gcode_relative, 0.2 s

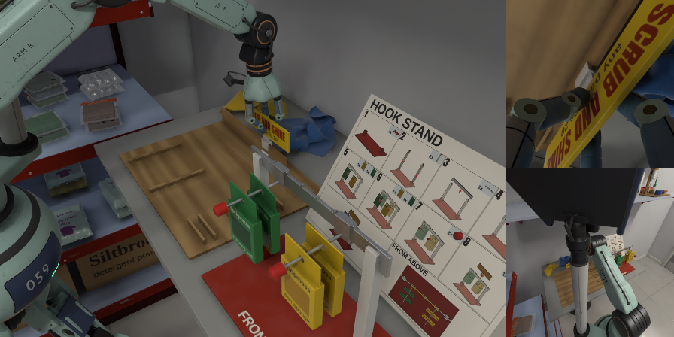R 402 483 105, 6 6 -100, 69 71 9, 7, tips 0 -8 147, 10 8 149, -10 8 148. Base. Camera 641 -471 672, -23 78 -58, 97 25 -4

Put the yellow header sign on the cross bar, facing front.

G91 G1 X-0.2 Y0.9 Z3.9 A0.0 B0.0 C0.0 S0.0
